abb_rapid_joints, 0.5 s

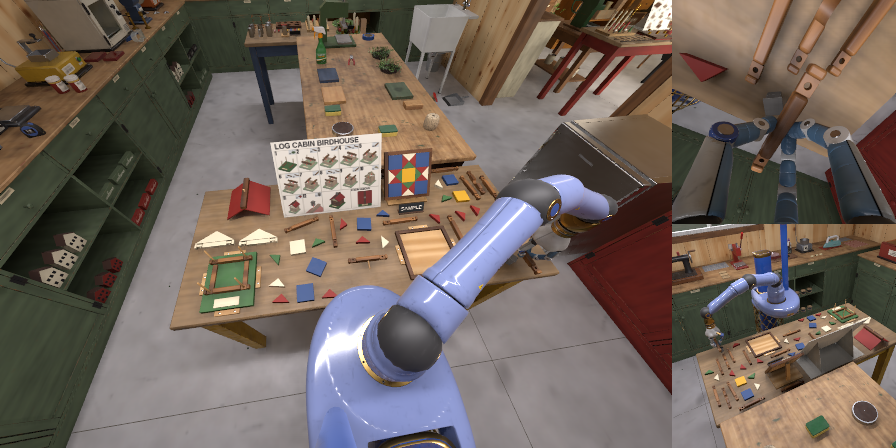R joints 52 64 -36 61 36 64 4, 277 -565 71, 0 0 -100, -1 -100 0, 9, tips 0 -17 145, 6 9 142, -4 9 141. Torso joints 594. Base. Head -8 55. Camera 11 141 768, 57 -8 -82, -14 -99 0
MoveAbsJ [52.0,64.1,-35.7,61.4,35.6,64.3,3.8], vmax, fine, tool0;
g_MoveTo 8.9;
Set_thumb [0.0,-17.1,145.2];
Set_index [6.3,8.6,141.9];
Set_middle [-3.9,8.8,141.4];
Set_torso [594.4];
Set_base [0.0,0.0,0.0];
Set_head [-8.0,55.0];

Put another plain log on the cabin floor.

MoveAbsJ [47.2,59.1,-35.7,71.8,35.4,59.8,3.3], vmax, fine, tool0;
g_MoveTo 19.3;
Set_thumb [0.0,10.5,127.8];
Set_index [-17.0,-10.0,119.6];
Set_middle [19.1,-10.4,119.4];
Set_base [0.1,-0.1,0.0];
Set_head [-8.1,55.0];
